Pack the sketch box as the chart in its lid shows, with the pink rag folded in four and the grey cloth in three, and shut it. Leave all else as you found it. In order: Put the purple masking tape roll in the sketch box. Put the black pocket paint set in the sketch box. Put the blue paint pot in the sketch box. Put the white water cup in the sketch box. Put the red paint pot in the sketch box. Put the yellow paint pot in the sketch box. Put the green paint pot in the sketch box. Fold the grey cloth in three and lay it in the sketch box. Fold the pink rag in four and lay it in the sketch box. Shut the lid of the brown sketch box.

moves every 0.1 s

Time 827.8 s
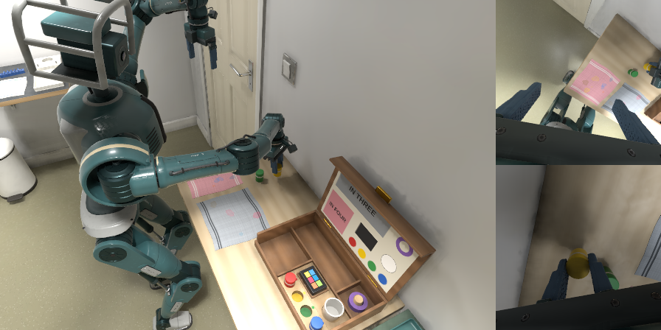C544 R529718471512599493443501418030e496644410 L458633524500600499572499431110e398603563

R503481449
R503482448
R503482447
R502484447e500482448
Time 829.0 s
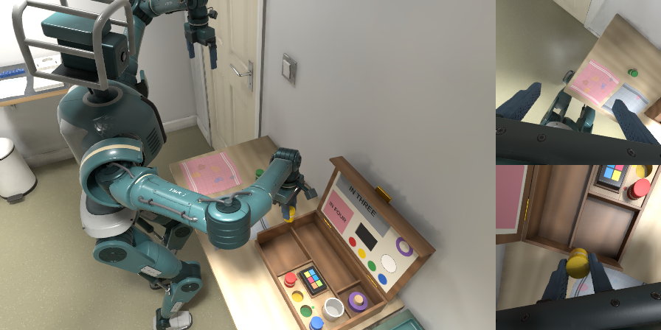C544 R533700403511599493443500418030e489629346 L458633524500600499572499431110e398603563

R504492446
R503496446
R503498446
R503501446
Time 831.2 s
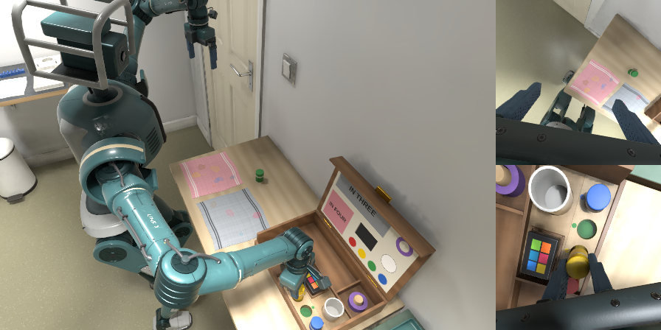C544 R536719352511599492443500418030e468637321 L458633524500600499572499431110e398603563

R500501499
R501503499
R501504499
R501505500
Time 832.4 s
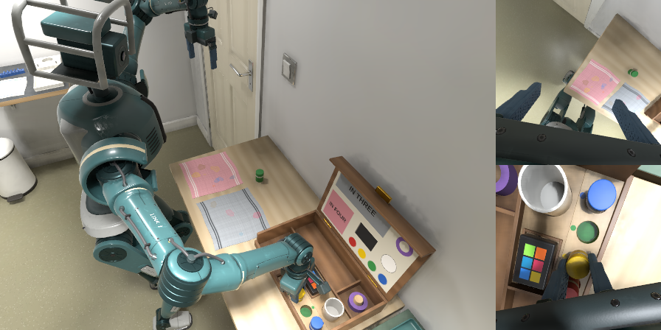C544 R536725352511599492443500418030e470639322 L458633524500600499572499431110e398603563

R500502500
R500500500
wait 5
R500500500500500500515
R500500500500500500507
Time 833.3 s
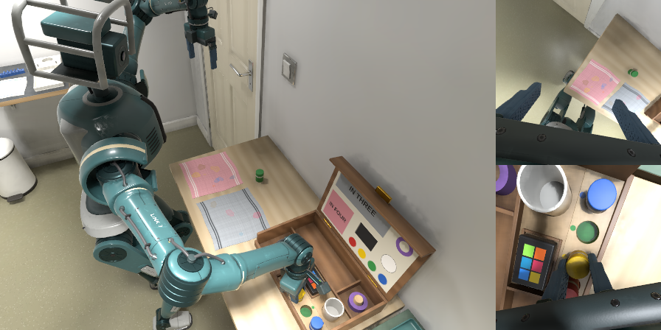C544 R536725352511599492443500418032e470639322 L458633524500600499572499431110e398603563

hold
hold
R500494500
R500483500
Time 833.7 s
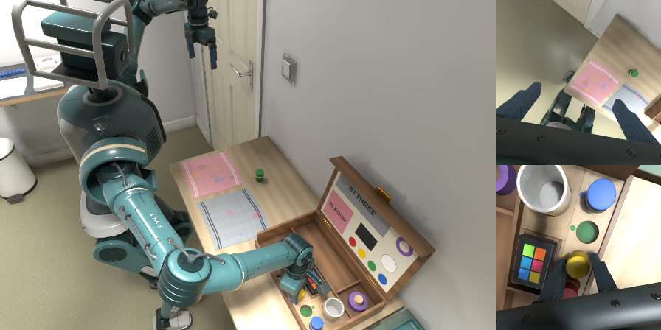C544 R536724352511599492443500418037e469639322 L458633524500600499572499431110e398603563

R500477505
R498479514
R496483528500501500517
R493486541500502500500
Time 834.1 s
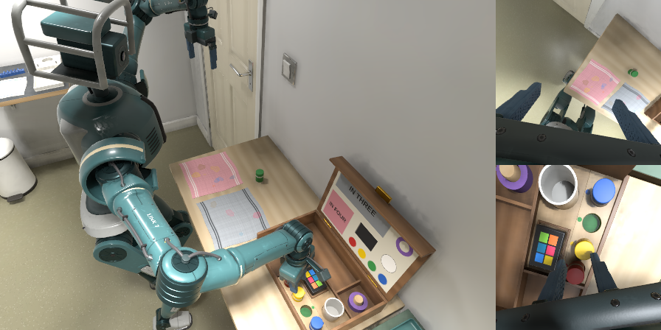C544 R535715358511599492443500418041e469637322 L458633524500600499572499431110e398603563

R491489549500502500500
R489492552500502500500
R488495553500503501500e524493523
R488496554
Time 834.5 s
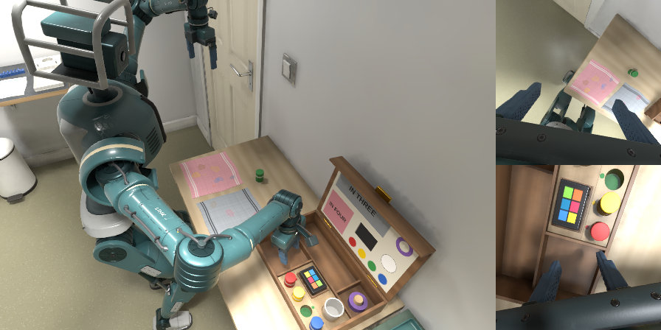C544 R531712380511599492440500420054e477635329 L458633524500600499572499431110e398603563

R488495554500502500500
R487495554500502500500
R487495554501502500500
R488495554501502500500
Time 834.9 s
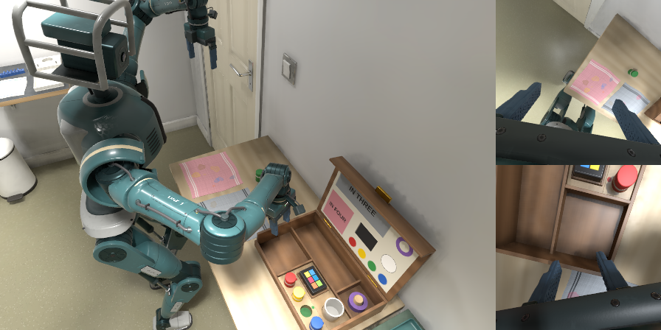C544 R525710403511599491437500422054e488633342 L458633524500600499572499431110e399603563

R488496553500503500500e522496540
R488498554e521497545
R489498554500502500500e518498547
R489498555501502500500
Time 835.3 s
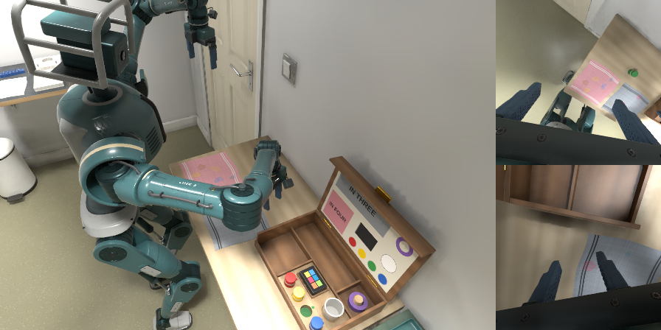C544 R520708426510599490435499424054e497632361 L458633524500600499572499431110e398603563

R490498555501502500500
R489500554500502500500
R489502553500502500500
R489502553501502500500
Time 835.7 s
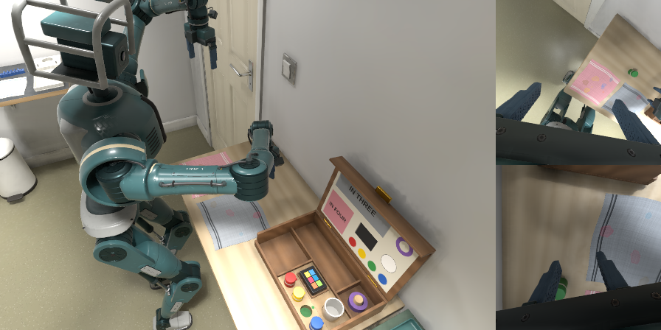C544 R516708449510599490432499426054e500634382 L458633524500600499572499431110e398603563

R490505553501502500500
R490510552500502500500
R491514544500502500500
R494517530
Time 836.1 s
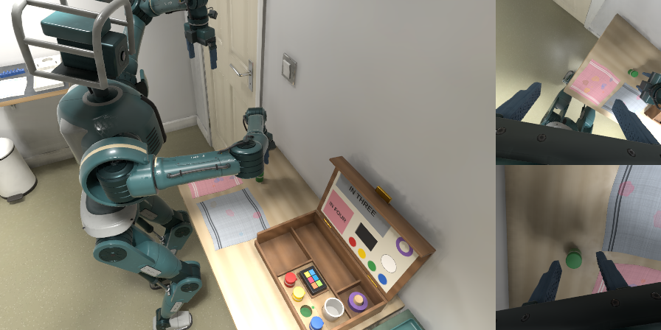C544 R511712470509599490430499429054e498639403 L458633524500600499572499431110e398603563

R498515516501501499500
R500508506
hold
hold
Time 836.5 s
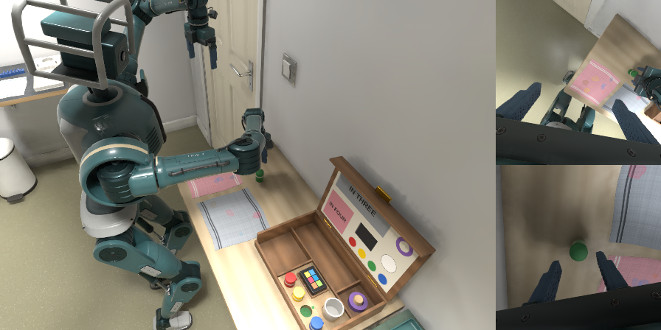C544 R511716475510599490429500429054e497641408 L458633524500600499572499431110e398603563

hold
hold
R501511498
R501522497
R502526496
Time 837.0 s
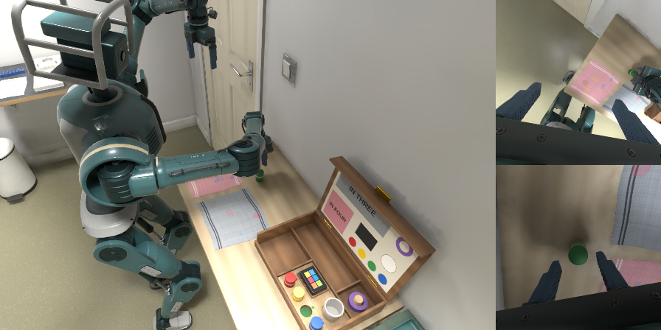C544 R511720474510599490429500429054e497644408 L458633524500600499572499431110e398603563

R502523497
R501514498
R500505500
hold
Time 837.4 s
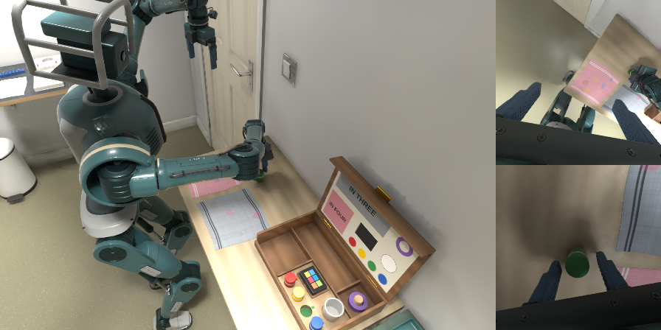C544 R512727473510599490429500429054e496647408 L458633524500600499572499431110e398603563

R500500500500500500464
hold
hold
hold
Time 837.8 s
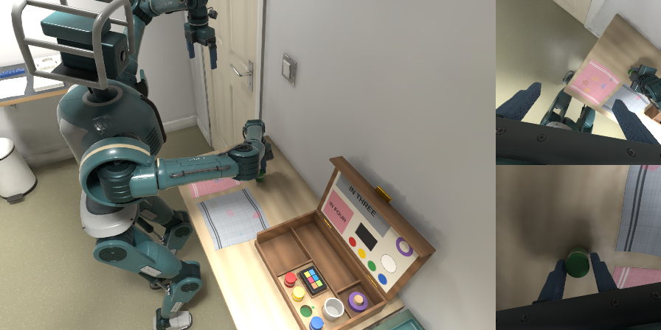C544 R512727473510599490429500429033e496647408 L458633524500600499572499431110e398603563

hold
hold
hold
hold
R499488500
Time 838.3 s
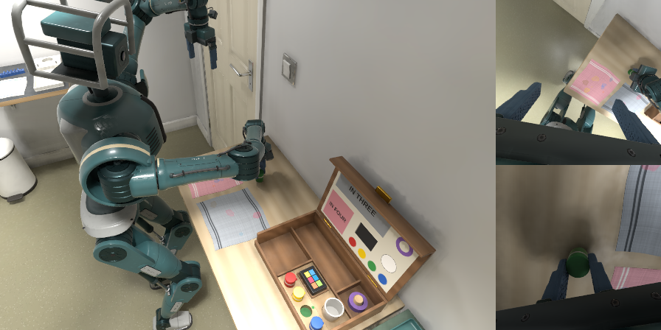C544 R512726473510599490429500429030e496647408 L458633524500600499572499431110e398603563

R496476498
R484470493e505477488
R472471487
R464469484
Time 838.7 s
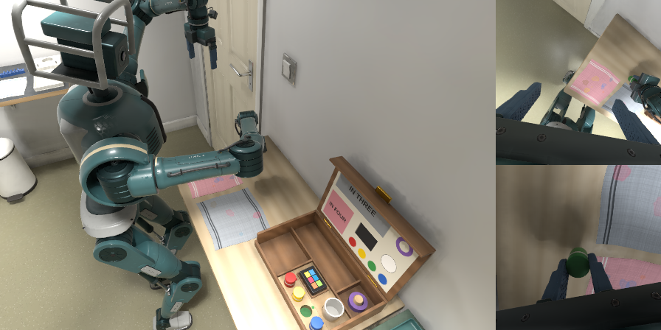C544 R503714469510599491429501429030e498639403 L458633524500600499572499431110e398603563

R462467483
R468471484
R478479488
R489489494
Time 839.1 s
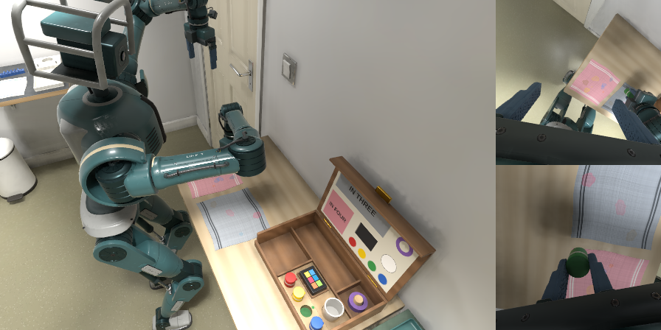C544 R492703464510599491429500429030e499631397 L458633524500600499572499431110e398603563

R496497497
hold
R500500500
hold
B500497500
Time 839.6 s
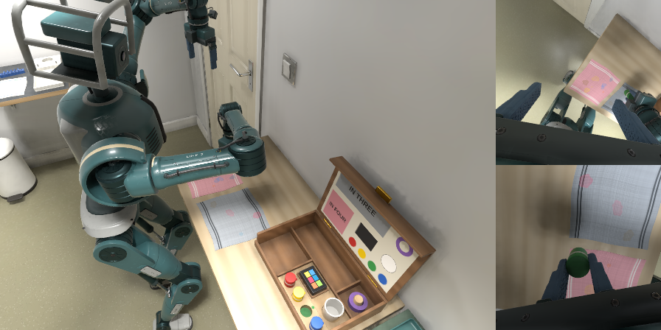C544 R491703463510599490429500429030e499631397 L458633524500600499572499431110e398603563

B499492500
B499486500
B499481499
B499476499
